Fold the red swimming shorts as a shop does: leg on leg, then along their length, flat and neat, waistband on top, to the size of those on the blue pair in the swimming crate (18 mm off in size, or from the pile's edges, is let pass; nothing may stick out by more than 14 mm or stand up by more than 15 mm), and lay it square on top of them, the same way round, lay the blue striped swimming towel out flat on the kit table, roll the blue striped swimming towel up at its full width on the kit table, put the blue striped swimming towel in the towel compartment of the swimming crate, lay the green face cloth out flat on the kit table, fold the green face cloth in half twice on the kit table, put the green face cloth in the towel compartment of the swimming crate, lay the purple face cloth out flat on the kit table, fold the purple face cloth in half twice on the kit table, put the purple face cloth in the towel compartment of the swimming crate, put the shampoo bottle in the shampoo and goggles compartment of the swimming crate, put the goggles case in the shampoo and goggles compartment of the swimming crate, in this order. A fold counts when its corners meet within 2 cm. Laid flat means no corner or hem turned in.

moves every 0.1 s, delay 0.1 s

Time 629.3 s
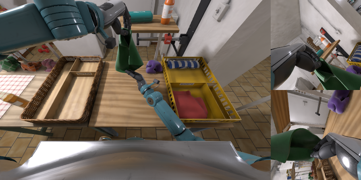C557 R487592347415460535511551585000t514538626i520551626m504550626e562605248 L489538349528580553462560430003t518460622i522442625m504441625e395529295 E500557

hold
hold
hold
hold
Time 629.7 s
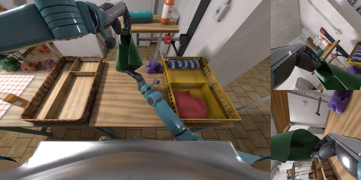C557 R487592347415460535511551585000t514538626i520551626m504550626e562605248 L489538349528580553462560430003t518460622i522442625m504441625e395529295 E500557

hold
hold
hold
hold
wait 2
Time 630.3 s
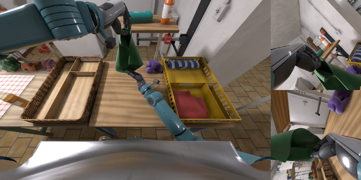C557 R487592347415460535511551585000t514538626i520551626m504550626e562605248 L489538349528580553462560430003t518460622i522442625m504441625e395529295 E500557

R507500500501498494500e517497507 L496503503498495499500
R514500500502496488500 L492506506496491499500
R517500501502496486500 L492509507494489499500
R515500501501495486500t503524491 L492510506494489499500e506497504
